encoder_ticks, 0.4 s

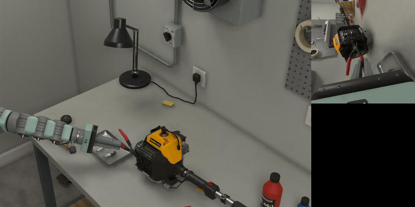R joints -32 -2 -10 24 20 -7 -139, 539 415 96, 70 66 -26, -11 -26 -96, 9. Torso joints 530. Base. Camera 1712 -519 1379, -58 57 -58, 70 71 -1
1686,2022,1933,2326,2281,1969,467,9,530,0,0,2048

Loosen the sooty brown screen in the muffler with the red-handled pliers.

1685,2022,1934,2325,2283,1969,468,0,530,0,0,2048
